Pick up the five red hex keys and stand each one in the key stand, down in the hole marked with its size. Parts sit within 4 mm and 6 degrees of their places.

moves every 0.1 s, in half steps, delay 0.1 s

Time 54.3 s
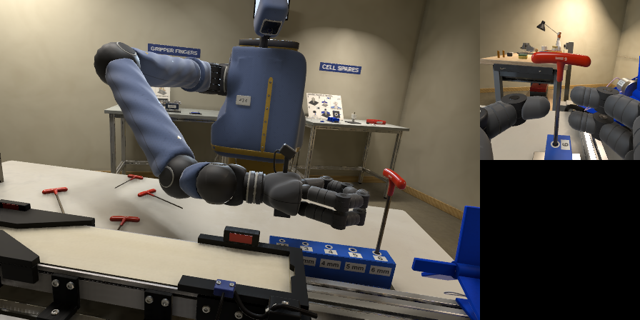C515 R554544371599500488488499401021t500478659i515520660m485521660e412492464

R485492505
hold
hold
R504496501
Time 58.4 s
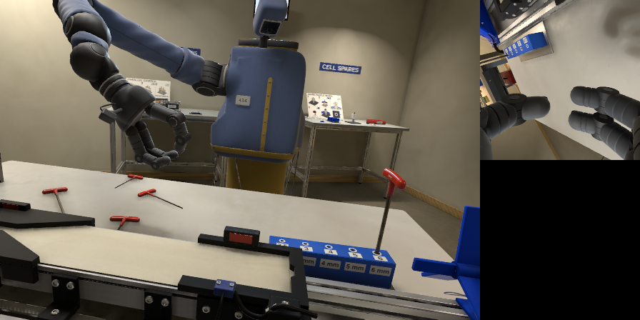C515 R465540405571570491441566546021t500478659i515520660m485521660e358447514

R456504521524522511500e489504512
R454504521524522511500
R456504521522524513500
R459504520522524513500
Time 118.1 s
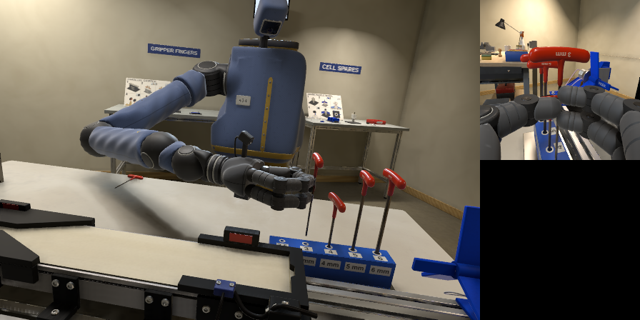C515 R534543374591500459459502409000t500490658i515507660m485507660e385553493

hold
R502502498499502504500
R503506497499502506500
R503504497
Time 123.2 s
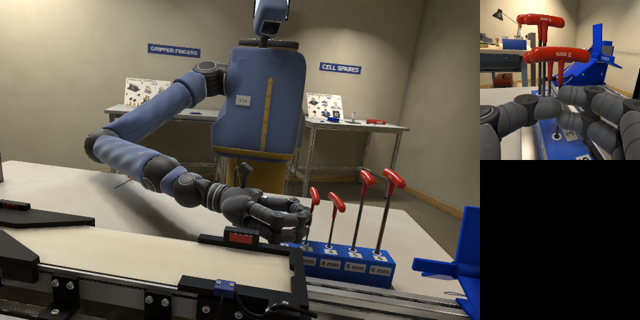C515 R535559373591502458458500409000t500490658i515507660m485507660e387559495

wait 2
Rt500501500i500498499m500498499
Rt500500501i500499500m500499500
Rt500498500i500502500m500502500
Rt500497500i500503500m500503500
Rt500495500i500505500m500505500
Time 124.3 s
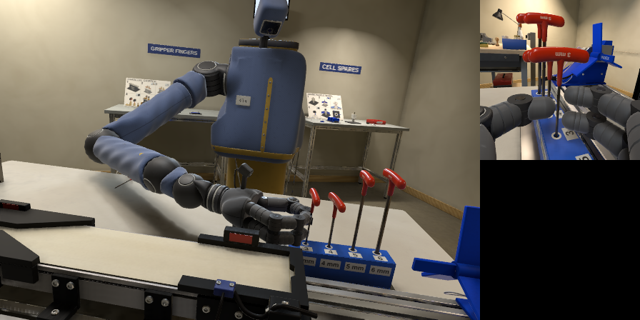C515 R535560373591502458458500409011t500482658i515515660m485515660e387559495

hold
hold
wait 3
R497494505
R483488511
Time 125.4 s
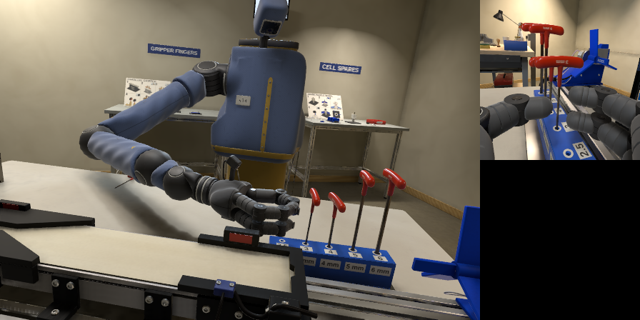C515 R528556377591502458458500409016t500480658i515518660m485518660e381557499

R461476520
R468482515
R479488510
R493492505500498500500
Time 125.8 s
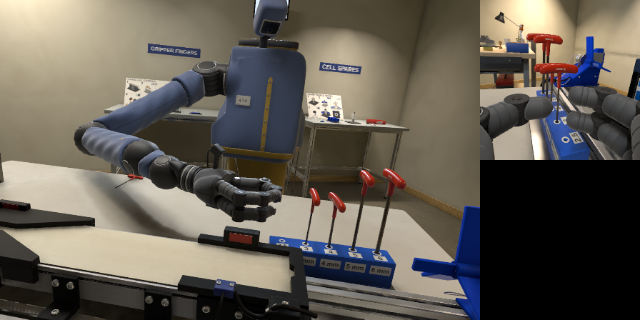C515 R519552380591502458458500409016t500480658i515518660m485518660e374555504

R500496502
hold
hold
R494496509497500503500
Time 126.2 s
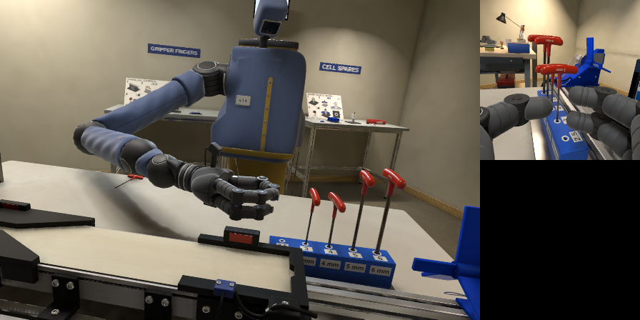C515 R519552381591502459459500409016t500480658i515518660m485518660e373555504

R486496515494498507500
R476492525491498512500e469468512
R468488532488496516500
R456484542485494521500
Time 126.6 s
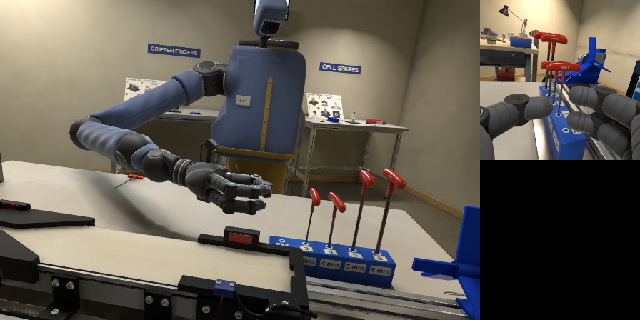C515 R514551385591506459460493409016t500480658i515518660m485518660e369551506

R450484548484492525500
R446480551484492525500
R447482554484490527500e446432533
R447484554484488527500e450430532
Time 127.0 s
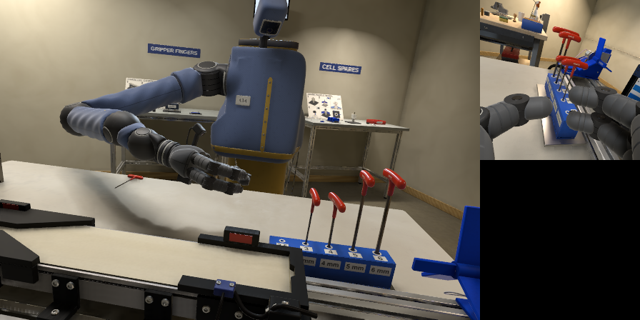C515 R503548395591517462467476409016t500480658i515518660m485518660e357540513

R448486552484488527500e456436533
R450490552486486528500e460440534
R449492554486486528500e461440536
R447492554486486528500
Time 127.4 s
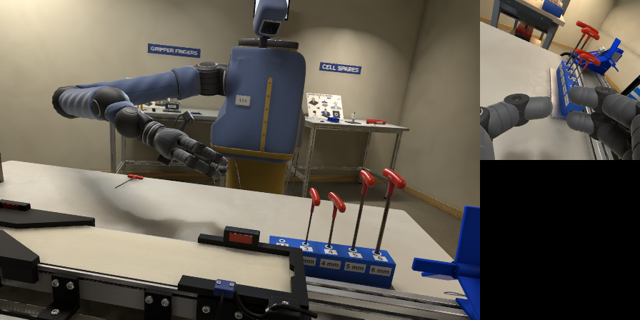C515 R491547407589531467481459411016t500480658i515518660m485518660e347527521

R446490551488484528500
R450490552488484528500
R451494553488484528500
R449496554490484528500
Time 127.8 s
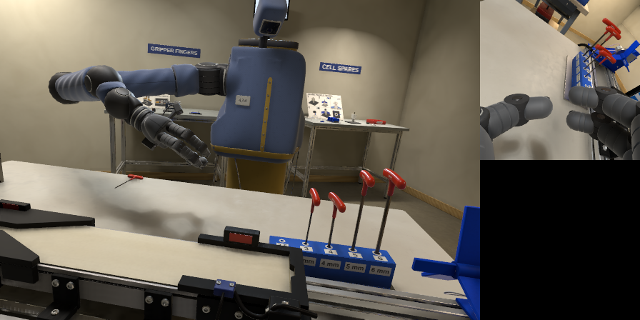C515 R479546418585545472499448415016t500480658i515518660m485518660e340515529

R450498552492482529500e481448529
R448498550492482529500e483446529
R448498550492482529500
R450500550492480529500
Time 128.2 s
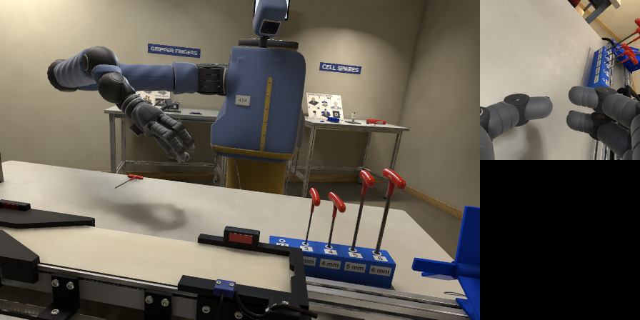C515 R467547429577559477520443420016t500480658i515518660m485518660e335504537

R450502548492480529500
R448506548494480529500
R448506550494480529500
R448510552495480530500e494462517
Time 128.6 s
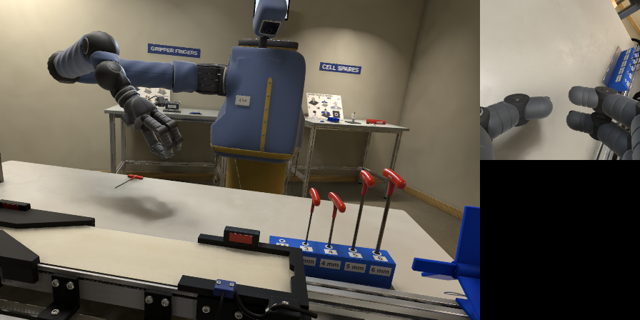C515 R455548440567572483542444429016t500480658i515518660m485518660e332496542

R450514552495480530500
R450514552495480532500
R446514551497480530500
R445514553499478531500
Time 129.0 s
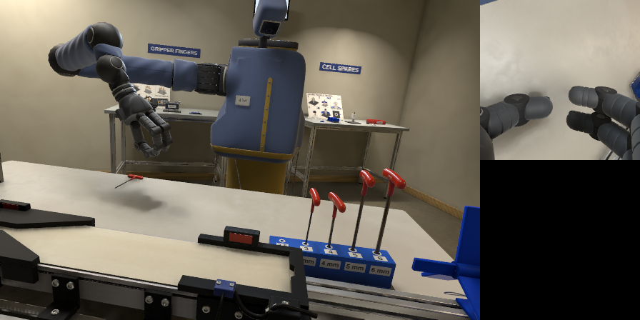C515 R443552452552584487563452439016t500480658i515518660m485518660e331490547

R448518552499478531500e497460512
R450520552499480531500e498444516
R450518552499480531500e500440516
R451520553501478531500e504438511
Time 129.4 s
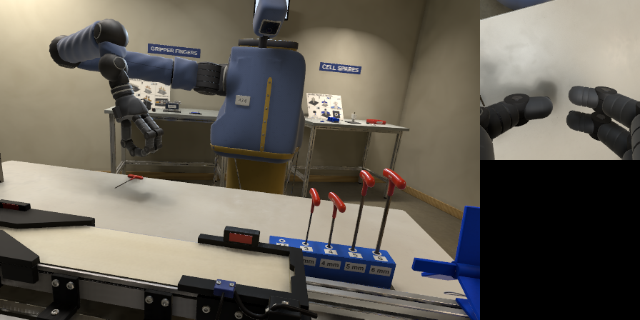C515 R430557463535593493580466450016t500480658i515518660m485518660e330482551

R456520552501478531500e507440506
R455522554502478529500e511440506
R454524551504480529500e512440503
R459522546502482527500e510450502
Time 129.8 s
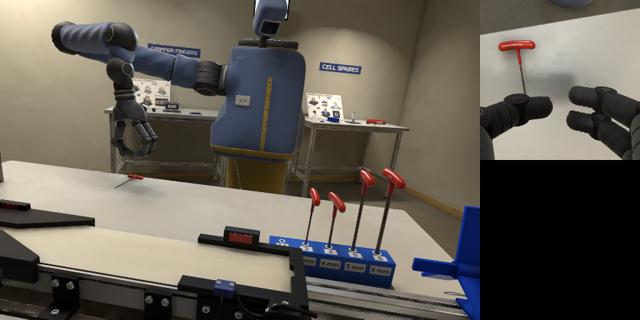C515 R419562475516599497592484464016t500480658i515518660m485518660e331469554

R465516539503484523500e508460502
R473512529502488517500e508470500
R483508521503492513500e504478499
R492502510e502488498
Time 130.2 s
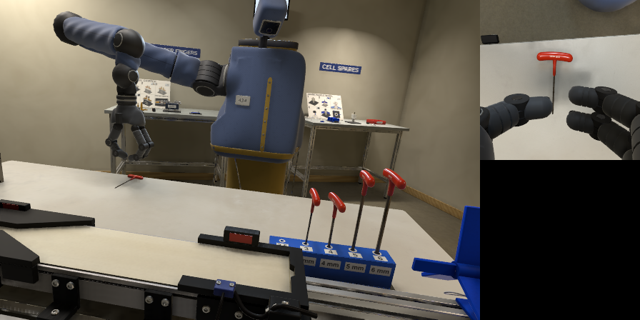C515 R411567482502600499596497474016t500480658i515518660m485518660e333460555

hold
hold
hold
R503506503
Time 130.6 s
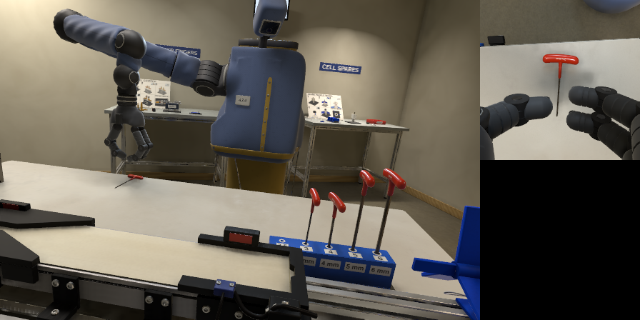C515 R410567483500600500597500475016t500480658i515518660m485518660e334458554

R503518503
R503530503
R503536505
R501538504
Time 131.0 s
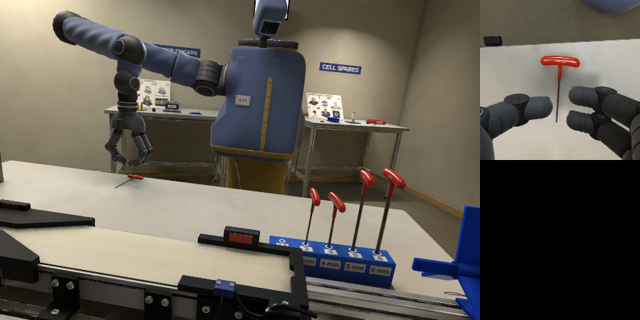C515 R411572483500600501597500475016t500480658i515518660m485518660e334460553

R502538502e497520497
R503538503e497518495
R503536505e497520497
R501530504
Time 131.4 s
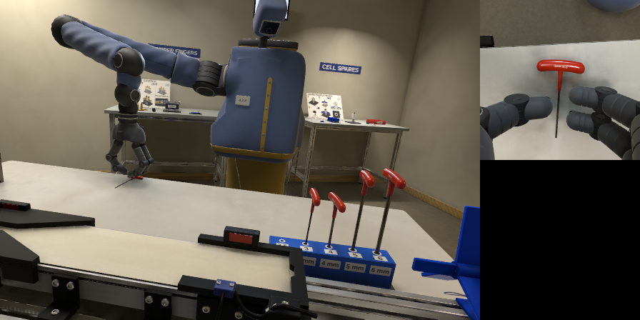C515 R411581484500600501597500475016t500480658i515518660m485518660e333463550

R500522502
R502512500
R504508501
hold
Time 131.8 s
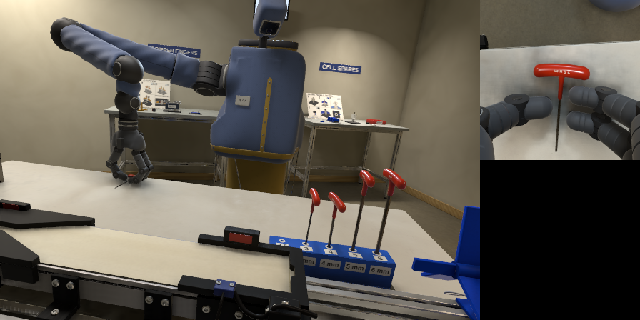C515 R411586484500600501597500475016t500480658i515518660m485518660e333466549

hold
Rt500505500i500496500m500496500
Rt500506500i500495500
Rm500496500
Rt500504500i500495500m500496500
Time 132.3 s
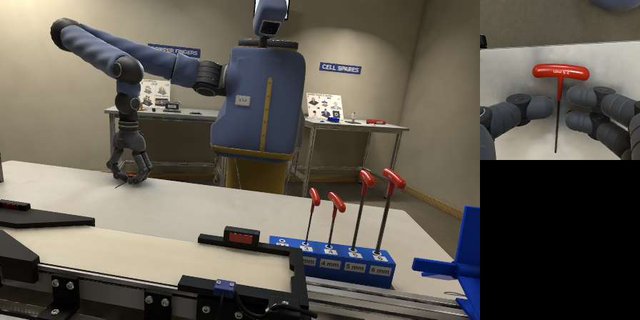C515 R411586484500600500597500475010t500484658i515516660m485516660e333467549

Ri500495500m500496500
Rt500503500m500496500
Rt500503500i500495500m500496500
Rt500504500m500496500
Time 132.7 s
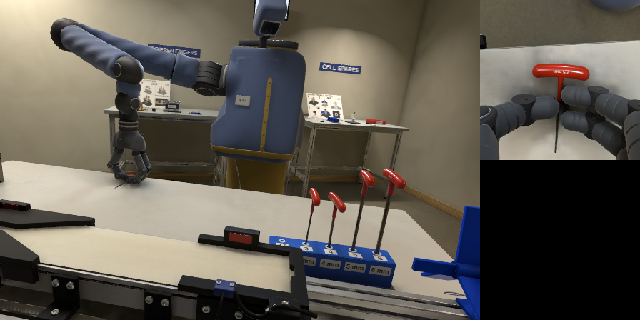C515 R411586484500600500597500475001t500488658i515510660m485511660e333467549

Rt500499500i500501500m500501500
Rt500500499i500500499m500500499
Rt500501498i500499499m500499499
Rt500502499i500498499
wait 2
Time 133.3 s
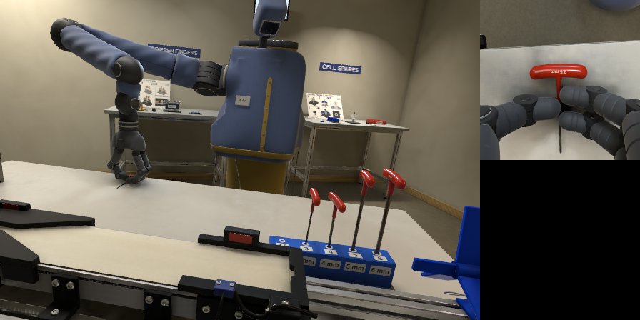C515 R411587484500600500597500475000t500489658i515509659m485510659e333467549

R500492500
R500488500
R502482502m500499500
R503480503i500498500
R503478503m500499500
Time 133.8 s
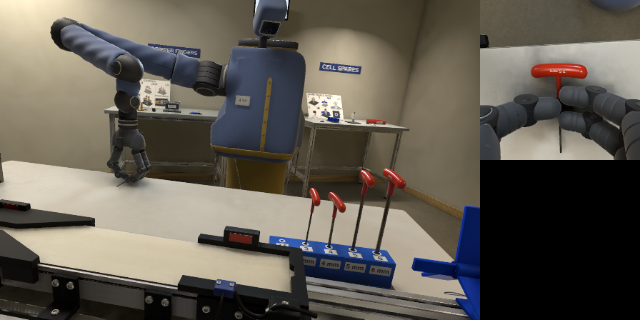C515 R411585484500600500597500475000t500490658i515508659m485509659e333466550

R502478500t500502499
R502478500
R502480500m500498500
hold
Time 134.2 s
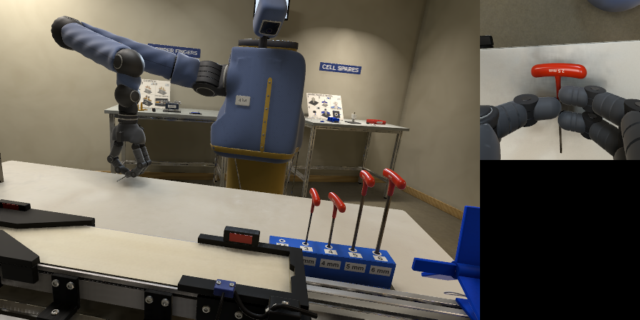C515 R411580484500600500597500474000t500490658i515508660m485509659e333464551

hold
Ri500498499
Rt500503499m500499499
R504494501
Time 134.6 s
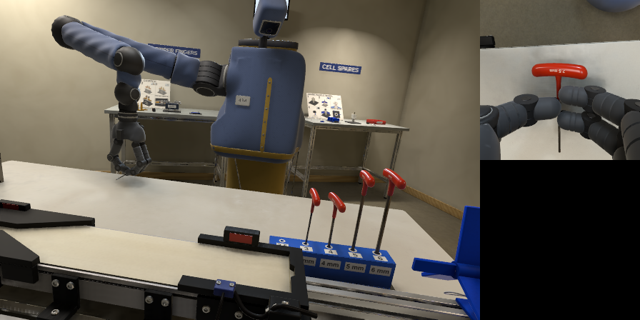C515 R411579484500600500597500475000t500489658i515508660m485508660e333464551

R510490494498504498500
R518484485499506494500e502492500
R528476475498510489500e502492500
R536468465499514485500
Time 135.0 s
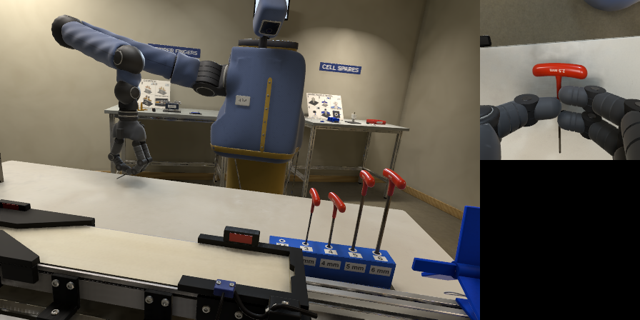C515 R412578482503600500596498472000t500490659i515508660m485508660e333463551

R546462457500518482500
R552456450500520480500
R557454445499522477500
R558456443501522476500e502502490
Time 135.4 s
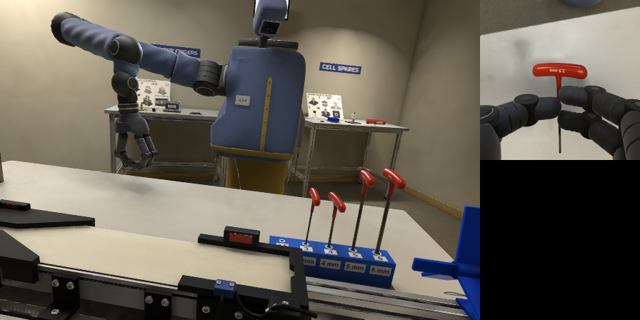C515 R422570473515599499591486460000t500490659i515508660m485508660e335461548

R555458445502520474500e505502489
R557456445502520474500
R557458447503522476500
R557462447503520476500
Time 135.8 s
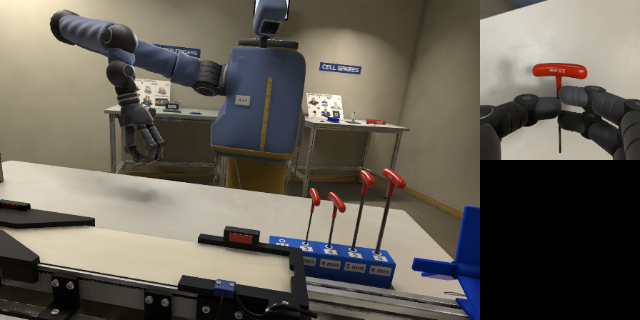C515 R435561460532595497579472446000t500490659i515508660m485508660e336461544

R559466447504520474500
R556468449506520475500e502520484
R556470449508520473500e504518480
R559470447508520473500
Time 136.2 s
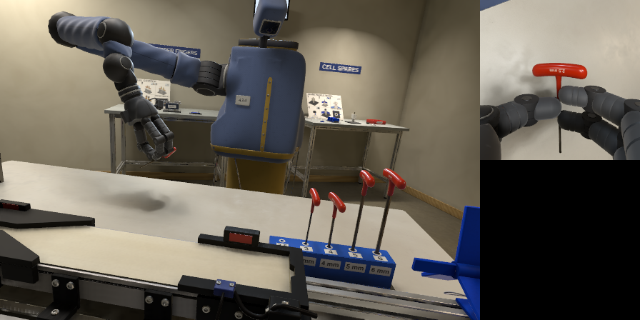C515 R447554449547588495564462433000t500490659i515508660m485508660e338463538

R557474447508518475500
R556478449508518475500
R557480447510518474500
R557480447510518474500e508536471
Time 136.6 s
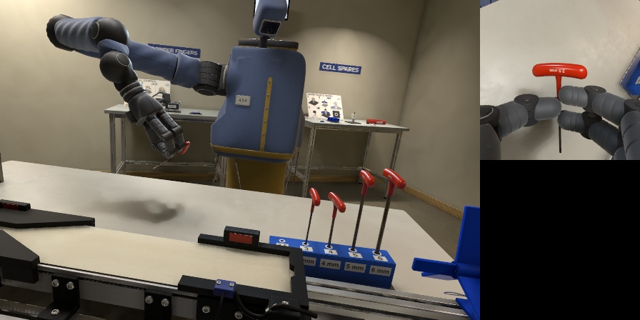C515 R460548437561579493547457423000t500490659i515508660m485508660e341468531

R557482445510516474500e511534470
R559486445512516474500
R557488445512516474500
R559490445512516474500
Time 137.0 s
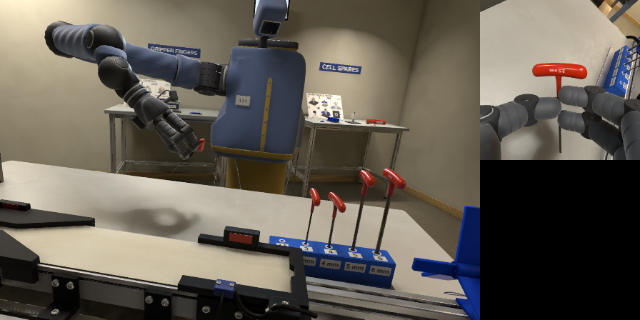C515 R472544424574567492529458414000t500490659i515508660m485508660e344475523

R559494445514514474500
R559498445514512474500e519556459
R559502447514512472500e523562462
R556502449516512473500e521568462
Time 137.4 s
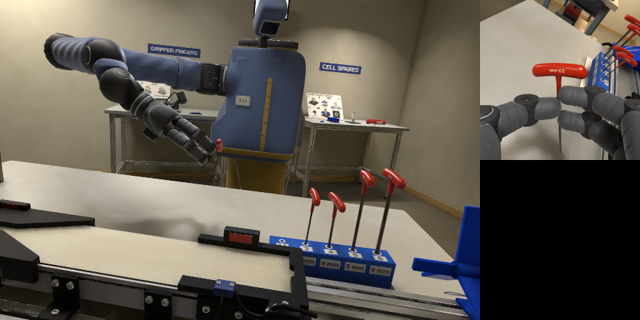C515 R485543412584554491513464408000t500490659i515508660m485508660e349485513

R555506447516512475500e526572459
R557508445516512475500e532574458
R559510445516510473500e537582463
R559508447516510473500e539580462
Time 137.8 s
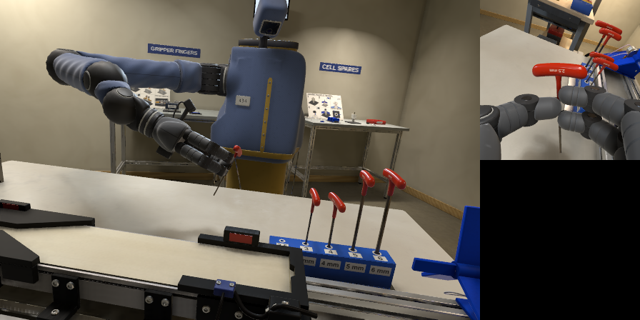C515 R497543400592539490500475403000t500490659i515508660m485508660e356498504

R560512450518508475500
R560512450518506475500
R559512447518506473500
R558516449518506473500
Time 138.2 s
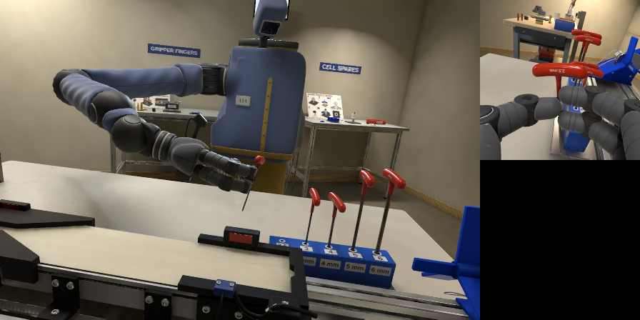C515 R510545388597522490492490401000t500490659i515508660m485508660e366514494

R551514454515504477500
R543510462512504482500
R533506472509504486500
R525504481506502489500e535550491
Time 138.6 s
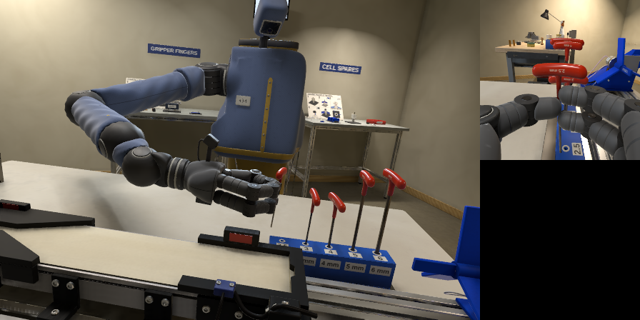C515 R520548378599508490490504401000t500490659i515508660m485509660e378529488

R512502490e521534496
R504498499500502498500
hold
hold
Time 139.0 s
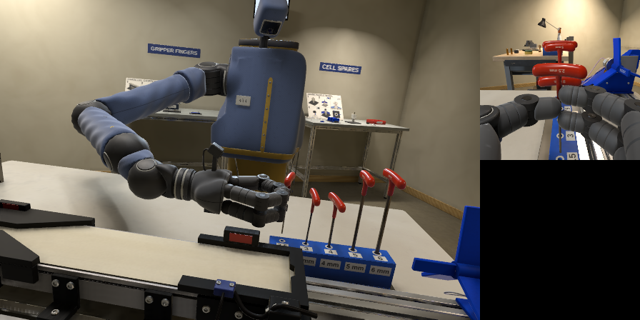C515 R523549375599503489489507401000t500490659i515508660m485509660e382535486

R506504499
R509512498502500502500e513514497
R506512499e513520499
R504506501502500500500e510518500
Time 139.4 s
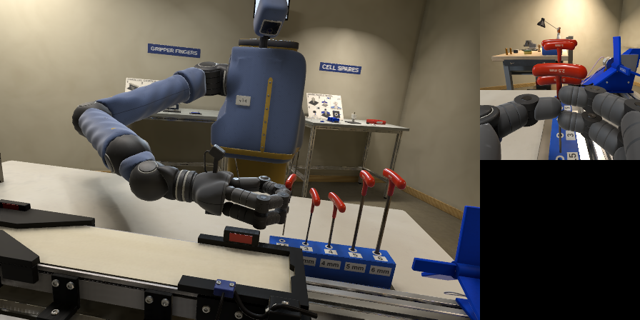C515 R524550374599503489489508401000t500490659i515508660m485509660e384537486

R503504503e506512499
R503504503e504506499
Re504506499
R502500502
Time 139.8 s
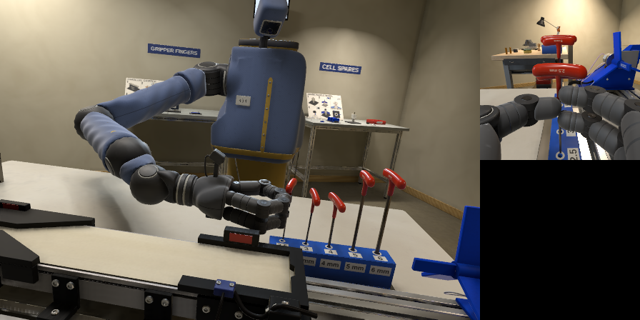C515 R524552374599503489489509401000t500490659i515508660m485509660e384539487

hold
hold
Rt500503498i500499500m500498499
hold
